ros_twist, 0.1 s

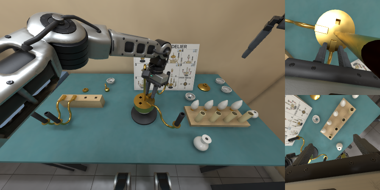R 364 -352 356, 20 -8 -98, -64 -77 -7, 110. L 463 -38 132, -15 15 -98, 71 70 0, 30. Base. Head 0 46. Camera 121 0 475, 70 0 -72, 0 -100 0

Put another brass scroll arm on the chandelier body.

right_twist: {linear: {x: 0.000, y: 0.000, z: 0.000}, angular: {x: 0.00, y: 0.00, z: 0.00}}
right_gripper: {position: 0.110}
left_twist: {linear: {x: 0.005, y: -0.010, z: 0.054}, angular: {x: 0.00, y: 0.00, z: 0.00}}
left_gripper: {position: 0.030}
cmd_vel: {linear: {x: 0.000, y: 0.000}, angular: {z: 0.00}}
head: {pan: 0.00, tilt: 0.00}
